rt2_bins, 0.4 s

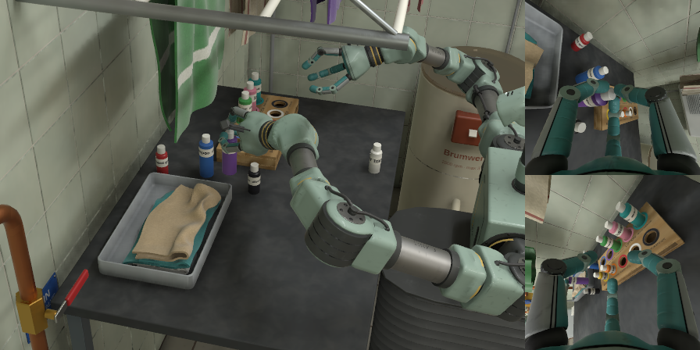R 540 -383 154, 89 25 -39, -38 -10 -92, 51, tips 0 -33 147, 29 16 147, -29 17 147. L 661 -52 165, 73 -56 -40, 32 -24 92, 13, tips 0 11 143, 15 -5 145, -15 -6 144. Base. Camera 270 1289 1027, 19 -80 -57, -97 -25 3

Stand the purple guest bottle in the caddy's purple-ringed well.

0 128 128 128 128 128 128 163 128 128 128 128 128 128 128 128 128 138 90 127 128 128 129 255 128 128 128 128 128 128 128 128 128 128 128 128
